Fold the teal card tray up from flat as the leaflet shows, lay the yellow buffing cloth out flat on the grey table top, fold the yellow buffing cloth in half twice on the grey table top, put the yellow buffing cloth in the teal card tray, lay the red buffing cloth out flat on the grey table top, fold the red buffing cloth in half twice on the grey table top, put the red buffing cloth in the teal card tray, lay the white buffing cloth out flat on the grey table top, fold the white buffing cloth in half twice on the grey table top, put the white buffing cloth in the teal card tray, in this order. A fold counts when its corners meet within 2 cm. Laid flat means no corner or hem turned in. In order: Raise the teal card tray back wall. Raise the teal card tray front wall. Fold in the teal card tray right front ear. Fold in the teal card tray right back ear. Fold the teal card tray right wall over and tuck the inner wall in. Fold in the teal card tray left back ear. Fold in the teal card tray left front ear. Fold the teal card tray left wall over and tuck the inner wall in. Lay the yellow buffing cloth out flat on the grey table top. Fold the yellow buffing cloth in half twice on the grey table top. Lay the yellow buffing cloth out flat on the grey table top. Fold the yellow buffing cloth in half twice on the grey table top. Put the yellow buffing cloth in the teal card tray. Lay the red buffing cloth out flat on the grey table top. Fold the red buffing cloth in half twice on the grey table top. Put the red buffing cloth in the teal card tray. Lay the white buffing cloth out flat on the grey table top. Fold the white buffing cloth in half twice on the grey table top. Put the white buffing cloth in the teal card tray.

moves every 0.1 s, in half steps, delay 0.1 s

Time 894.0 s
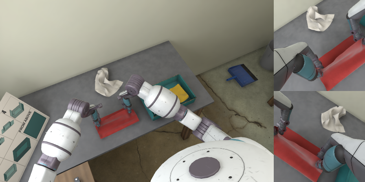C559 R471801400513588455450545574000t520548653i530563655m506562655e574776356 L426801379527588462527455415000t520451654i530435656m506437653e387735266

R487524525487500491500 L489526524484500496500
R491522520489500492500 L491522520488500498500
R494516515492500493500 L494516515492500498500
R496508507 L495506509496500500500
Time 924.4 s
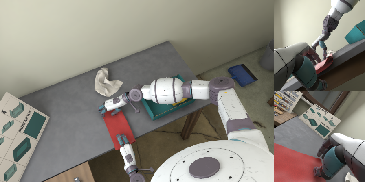C559 R439809397463593495408463485037t521529653i530587655m506587654e589735390 L463818354467564570528577443067t521486653i530398655m506398655e465790189

Lt500498500i500502500m500502500
L503498499498500499500i500501500m500501500
Rt500498501 L503496499t500494500i500503500m500502500
L501496498t500498500m500503500
L501494498t500496500i500505500m500505500
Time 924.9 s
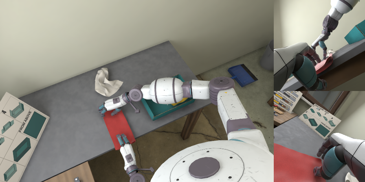C559 R439809397463593495408463485037t521529653i530587655m506587654e589735390 L464817354467564569528577442063t521483653i530400655m506399655e466790188

Rt500497500 L502494496t500496500i500505500m500505500
L503494495i500505500m500505500
L503494495t500495500i500505500m500505500
L502494496i500505500m500505500
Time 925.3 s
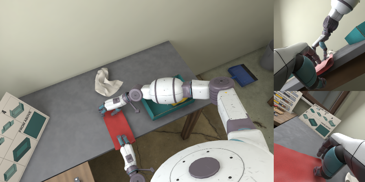C559 R439808397463593495408463485037t521529653i530587655m506587654e589735390 L464816353467564569528577442052t522478654i530406655m506406655e466790187

L502496496t500495500i500505500m500505500
L502496496t500496500i500505500m500505500
L502496496t500494500i500505500m500505500
L501496494i500505500m500505500
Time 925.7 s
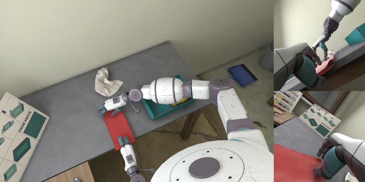C559 R439809397463593495408463485037t521529653i530587655m506587654e589735390 L465815352467564569528577442039t522473654i530413655m506413655e466790186

Rt501497501 L501496494t500495500i500505500m500505500
L503496495t500495500i500505500m500505500
L502496496t500495500i500505500m500505500
L502498496t500495500i500505500m500506500
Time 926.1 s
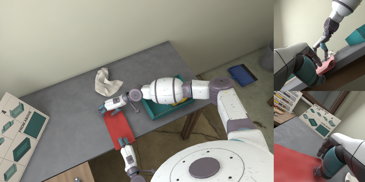C559 R439808397463593495408463485037t521529653i530587655m506587654e589735390 L465814351467564569528577442028t522467654i530419655m506419655e466789185

L502498496t499495500i500505500m500506500
L502496496t499494500i500505500m500506500
Lt500494500i500506500m500506500
Rt500497500 L501498498t500494500i500506500m500506500
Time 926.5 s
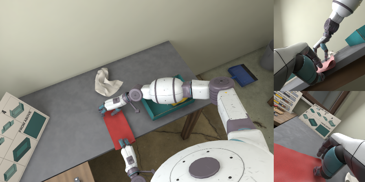C559 R439808397463593495408463485037t522529653i530587655m506587654e589735390 L466813350467564569528577442015t521461654i530425655m506426655e466789185

L502498496t500494500i500506500m500506500
L502498496t500494500i500506500m500506500
Lt500494500i500506500m500506500
Lt500493499i500507499m500506499
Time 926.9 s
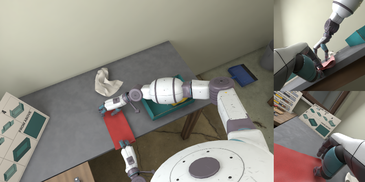C559 R439808397463593495408463485037t521529653i530587655m506587654e589735390 L466813349467564569528577442000t521454654i530432655m506434655e466789184

Lt500494499m500503499
Lt500490497i500507498m500504498
Lt501486496i500508497m500505497
Lt501483495i499509496m500506497
hold
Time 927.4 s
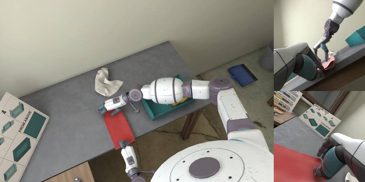C559 R439808397463593495408463485037t521529653i530587655m506587654e589735390 L466813349467564569528577442000t521454655i530435655m505435655e466789184

Li499509497
hold
hold
L498492504495498497500
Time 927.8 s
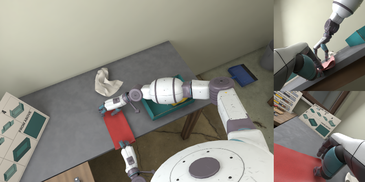C559 R439808397463593495408463485037t521529653i530587655m506587654e589735390 L466813349467564569528577442000t521454655i530435655m505435656e466789184

Rt500497501 L495480509491498495500
R502500501 L494468515486500492500
R502496501 L489462519481500492500
R504490502 L488460523480500491500
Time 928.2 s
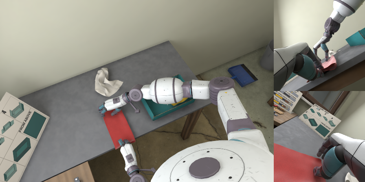C559 R439808397463593495408463485037t521529653i530587655m506587654e589735390 L465810351469569565531572438000t521454655i530435655m505436656e466790186

R505484503499502502500t500499500 L489462524481500490500e446504550
R507480504t500502499 L492466523479500489500
R510478503498502499500 L492468523478500490500
R513476505498504499500 L491470525478500490500
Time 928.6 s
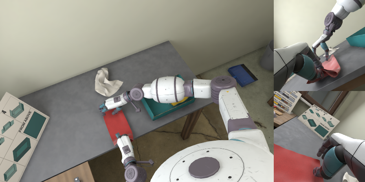C559 R441805397462593495409462486039t521528653i530587655m506587654e592732391 L463802356475581552536558427000t521454655i530435655m505436655e454791199

R516474509 L489470524481502490500
R522478510498506499500 L488474526481502489500
R527478513499508497500i500501500e526462512 L487478525480500491500
R538476518499508497500 L486482526481500492500
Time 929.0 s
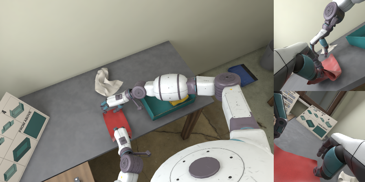C559 R444801399463593495408463489038t521529653i530587655m506587654e595729392 L461797360480589542538546420000t521454655i530435655m505436655e449792209

R544476519500508496500t500499500m500501500 L486486526482500490500
R545478518500510496500 L487488527482500490500
R542474518500510496500i500501500e539460508 L487484527481500492500
R542476518500510496500 L487486527481500492500e482496570
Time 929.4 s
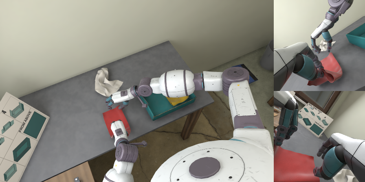C559 R453796403465594498406465495039t521528653i530588655m506588654e603720394 L459794365486594530541533415000t521454655i530435655m505436655e445792222

R543478517500510496500t500499500m500501500 L487486527482500490500
R543478517500510496500 L486486529482498490500
R545482513500510496500t500499500i500501500m500501500 L487490527480500491500
R541482513498510495500t500499500 L489494528480500491500
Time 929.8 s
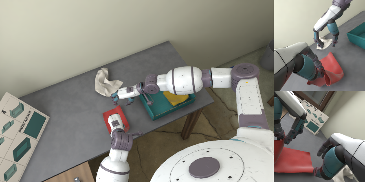C559 R462791407468595501405468502041t521528653i530588655m506589654e612714394 L456791370492598518543519412000t521453655i530435656m505436655e442791236

R537484511498510492500t500498500i500501500m500501500 L486498526480500491500
R534486509498512492500t500499500m500501500 L485502528481500490500
R534486509499512493500t500499500i500501500m500502500 L484502530481500490500
R534488509500512491500t500499500m500501500 L486502531480500491500
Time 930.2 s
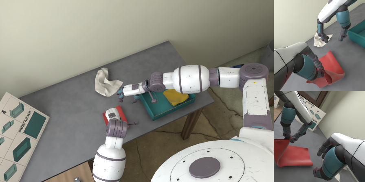C559 R470787409472596502404472510043t521526653i530590655m506590654e619712392 L454791375499600503543503410000t521453655i530435656m505436655e441789250

R533486511500512491500t500498500i500502500m500501500 L486502531480500491500
R534486509498512492500i500501500 L486504529481500490500
R532488508498512492500i500501500m500501500e521484495 L486504529481500489500e489478558
R528490506499510490500m500501500 L486506529480500491500e472468555
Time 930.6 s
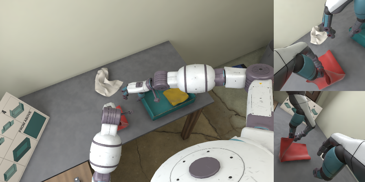C559 R478785411478598504404478519046t521525653i530591655m506591654e625711390 L451792381506599488543487411000t521453655i530435656m505436655e441785263

R524492506500510491500t500499500i500501500m500502500 L486508529480500491500e462462552
R520498502498510492500m500501500 L485512528480500491500
R518500496497508494500t500498500i500501500m500501500 L485514528481500490500e479466548
R515498497498508492500i500501500 L489516528481500490500
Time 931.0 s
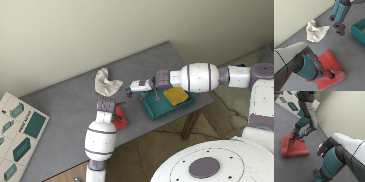C559 R484783412485599504405485527048t521524653i530592655m506593654e628709389 L448794387513595471541468415000t521453655i530435656m505436656e435777277

R514498499498508492500i500501500m500501500 L486516529482500490500e478462545
R513500498498506492500i500501500m500501500 L487520527481500490500e470458543
R514500499499506493500t501499500i500501500m500501500 L484518525482498490500e465454543
R510500499498506495500 L489516521486498492500e476464535
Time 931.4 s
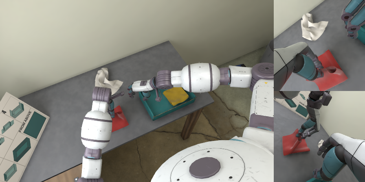C559 R487783412490599503406490532050t521523653i530593655m506594655e628708389 L446797392519589459538455419000t521453655i530435656m505436656e431770284

R507500499497504496500 L492510514489500494500
R504498500499502497500 L496504507e493486512
hold
hold
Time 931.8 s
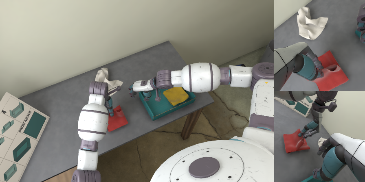C559 R489783411493600502407493535051t522522653i530594655m506594655e629708389 L445799395523584452537446424000t521453655i530435656m505436656e428765290

hold
hold
L498502504496500498500e493490508
L496506507493500496500e490482515
